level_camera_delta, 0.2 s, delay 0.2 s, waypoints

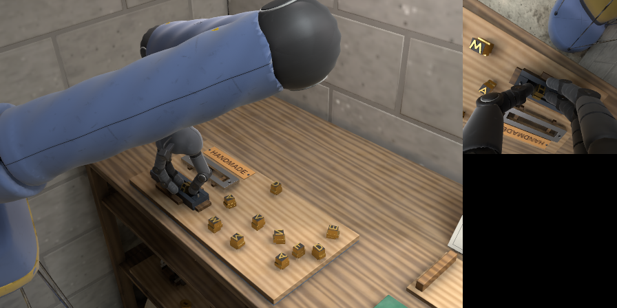R -160 766 990, -2 100 2, -92 -3 40, 22, tips 0 -23 176, 15 21 178, -15 22 178. Camera 829, -4 57 82, 100 6 0

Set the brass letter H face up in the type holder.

R499500501500500500499i500500500m500500500
